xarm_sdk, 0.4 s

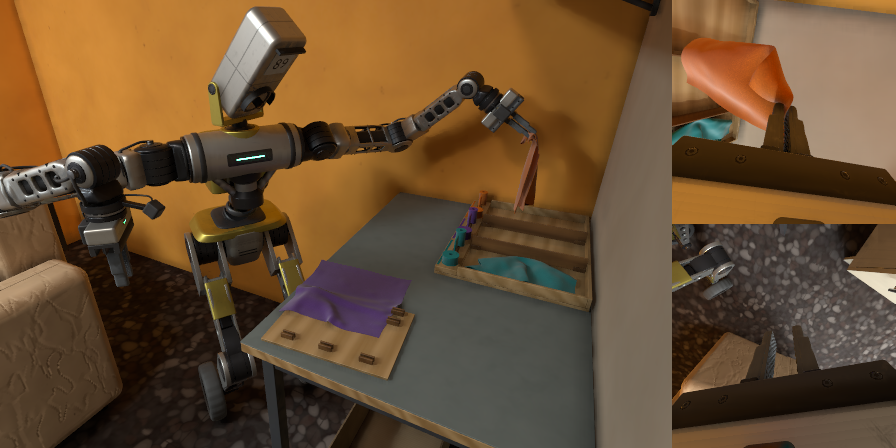R 365 -331 908, 0 0 -100, 97 -25 0, 22. L 372 712 1050, 65 52 -56, 44 35 83, 4. Base. Camera 1117 -282 1321, -80 42 -44, 47 88 -1
right.set_servo_cartesian([365.3, -330.8, 908.3, -179.8, 0.0, 75.4])
right.set_gripper_position(172)
left.set_servo_cartesian([372.1, 711.6, 1049.7, 124.1, 0.2, 128.8])
left.set_gripper_position(29)
base.move(0.0, 0.0, 0.0)

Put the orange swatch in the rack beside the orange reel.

right.set_servo_cartesian([365.4, -330.8, 908.3, -179.8, 0.0, 75.4])
left.set_servo_cartesian([397.1, 766.3, 1041.0, 115.4, -0.2, 131.0])
left.set_gripper_position(39)
